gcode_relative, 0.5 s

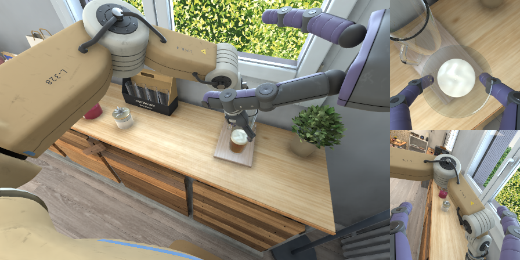R 300 54 513, 27 94 -20, 92 -19 34, 126, tips 0 -74 146, 0 74 147. L 535 42 152, 35 -24 -91, -57 -82 0, 69, tips 0 46 146, 0 -40 146. Camera 93 32 591, 63 28 -73, 40 -92 0

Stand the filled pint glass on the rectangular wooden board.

T2 G91 G1 X0.0 Y0.5 Z-25.1 A0.0 B0.0 C0.0 S54.2
